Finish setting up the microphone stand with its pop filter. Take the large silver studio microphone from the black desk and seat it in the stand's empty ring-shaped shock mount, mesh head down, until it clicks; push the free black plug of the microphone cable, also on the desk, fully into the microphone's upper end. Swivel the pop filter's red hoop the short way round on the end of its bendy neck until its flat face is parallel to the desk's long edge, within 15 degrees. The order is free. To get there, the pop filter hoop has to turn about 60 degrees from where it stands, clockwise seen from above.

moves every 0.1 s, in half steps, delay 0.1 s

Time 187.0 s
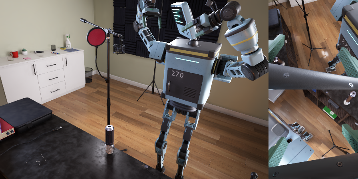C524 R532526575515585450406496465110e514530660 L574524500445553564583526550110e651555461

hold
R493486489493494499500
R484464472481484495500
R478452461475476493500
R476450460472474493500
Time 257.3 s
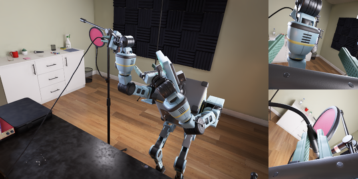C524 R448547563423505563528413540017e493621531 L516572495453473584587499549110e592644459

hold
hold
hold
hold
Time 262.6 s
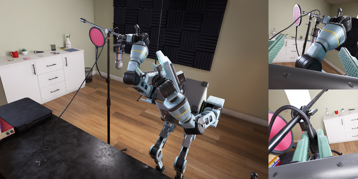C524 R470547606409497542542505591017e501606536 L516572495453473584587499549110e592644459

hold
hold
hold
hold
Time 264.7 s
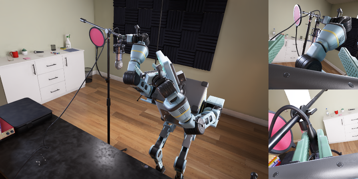C524 R471547606409497542542505591017e501606536 L516572495453473584587499549110e592644459

R507508504
R503508503
R502508501
hold
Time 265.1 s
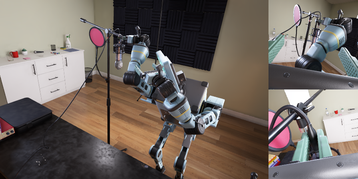C524 R472549607409497542542505591017e501606535 L516572495453473584587499549110e592644459

hold
hold
hold
R499502502
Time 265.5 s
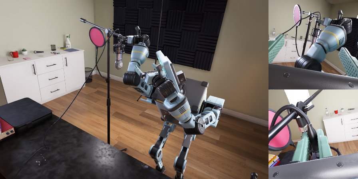C524 R472549607409497542542505591017e501607535 L516572495453473584587499549110e592644459

hold
R499504502
R500504503
R500502503
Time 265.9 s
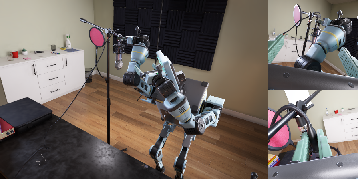C524 R472550607409497542542505591017e501607535 L516572495453473584587499549110e592644459

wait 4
R500500500
R501504498
R501506498
hold
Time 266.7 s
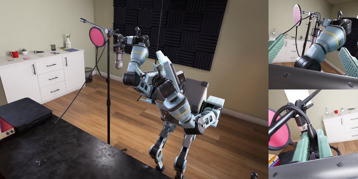C524 R472551607409497542542505591017e500607535 L516571495453473584587499549110e592644459

hold
R500498500
R500496500
R500496500499488502500
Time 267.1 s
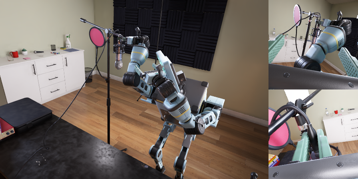C524 R472551607409497542542505591017e500607535 L516572495453473584587499549110e592644459

R501496498499476502500
R501496498500472503500
R501498498502474501500
R501500498500484500500
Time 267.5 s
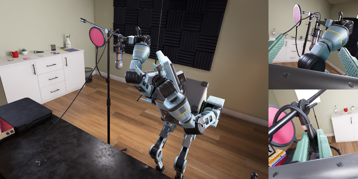C524 R472550607404497529529505596017e505602536 L516571495453473584587500549110e592644459

hold
hold
hold
hold
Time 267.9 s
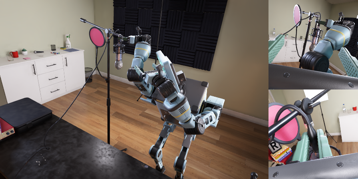C524 R472550607403497522522505597017e507600537 L516572495453473584587499549110e592644459

R500500503
R500500503
R500502503
R502506501
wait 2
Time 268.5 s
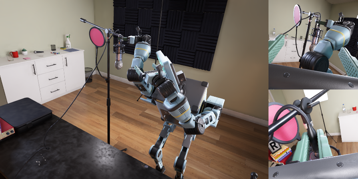C524 R472551607403497522522504597017e507600537 L516572495453473584587499549110e592644459

hold
R500500500
R500502500
hold
hold
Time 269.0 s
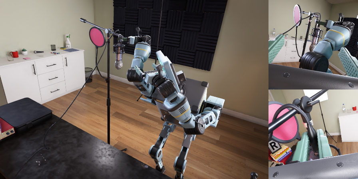C524 R472552607403497522522505597017e507600537 L516571495453473584587499549110e592644459

R500500500
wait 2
R500506500
R500512500
R500510500
hold
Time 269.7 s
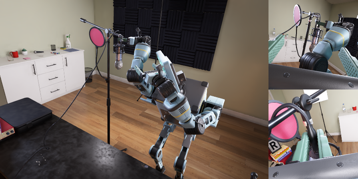C524 R472553607403497522522505597017e506601536 L516572495453473584587499549110e592644459

hold
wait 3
R502502501
R502504501
R500506500
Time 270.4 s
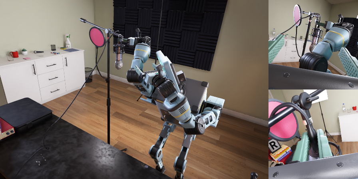C524 R472554607403497522522504597017e506601536 L516572495453473584587499549110e592644459

R499504502
R499504502
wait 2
R499500502
R499496502
hold
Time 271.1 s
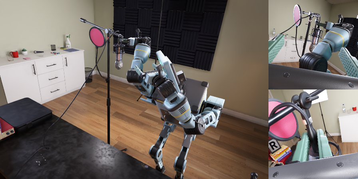C524 R472554607403496522522504597017e506602536 L516572495453473584587499549110e592644459

hold
R499498502499500502516
R499498502499500502527
R499500502
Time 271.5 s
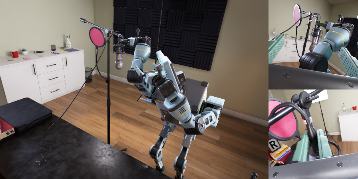C524 R472554607403497522522504597021e507601536 L516571495453473584587499549110e592644459

hold
hold
R504500498500502500500e494504501
R527500496500508500500e501506493
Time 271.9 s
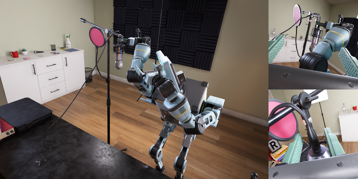C524 R472554607403497522522505597044e506601536 L516571495453473584587499549110e592644459

R549500491500514500500e503510487
R558496483500522497503e504518480
R552496480499528494500
R543496479501534493500
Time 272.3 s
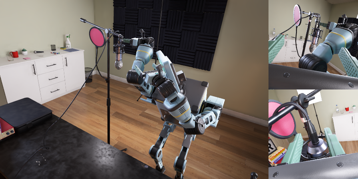C524 R482553605406498535535505594047e507605532 L516572495453473584587500549110e592644459

R535496477499536492500
R530496476498536490500
R532496477499536492500
R532494477499536492503
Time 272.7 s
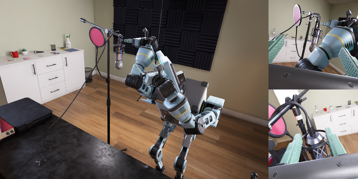C524 R490552599419504558558502581047e503611530 L516571495453473584587499549110e592644459

R529494477499534492500
R519498487499520494500
Re491502505
R500500500500500500500
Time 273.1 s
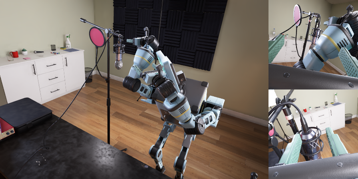C524 R495552595432507573573500569050e501613530 L516572495453473584587499549110e592644459

hold
hold
hold
hold
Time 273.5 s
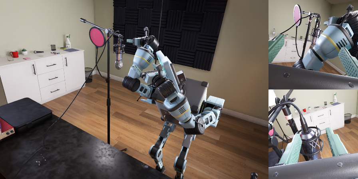C524 R495552595432507573573500568050e500613530 L516572495453473584587499549110e592644459

hold
hold
hold
hold
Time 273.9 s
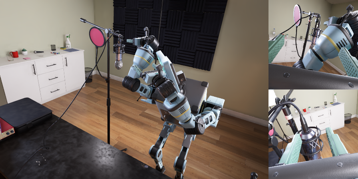C524 R495552595432507573573500568050e500613530 L516571495453473584587499549110e592644459

hold
hold
hold
hold
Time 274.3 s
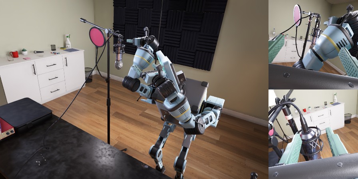C524 R495552595432507573573500569050e500613530 L516571495453473584587500549110e592644459

done
